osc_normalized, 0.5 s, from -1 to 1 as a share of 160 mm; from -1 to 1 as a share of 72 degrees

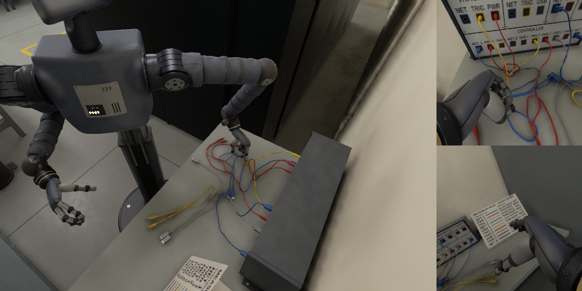R 315 -116 242, 22 86 -46, 97 -14 20, 96, tips 15 -12 123, 21 106 124, 4 106 125, -13 107 122, -28 104 102. L 98 481 49, 42 -31 -85, -59 -81 0, 0, tips 17 -38 106, 19 -51 108, 7 -45 63, -10 -43 56, -22 -42 51. Base. Camera 749 209 979, -62 16 -77, 22 98 3

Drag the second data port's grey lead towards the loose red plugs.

[0.000, 0.000, 0.000, 0.000, 0.000, 0.000, -1.00, 0.000, 0.000, 0.000, 0.000, 0.000, 0.000, 0.000, 0.000, 0.000, 0.000, 0.000, 0.000, 0.000, 0.000, 0.000, -0.160, -0.001, -0.193, 0.004, 0.003, 0.066, 1.00, 0.000, 0.000, 0.000, 0.000, 0.000, 0.000, 0.000, 0.000, 0.000, 0.000, 0.000, 0.000, 0.000, 0.000, 0.000, 0.000, 0.000, 0.000]
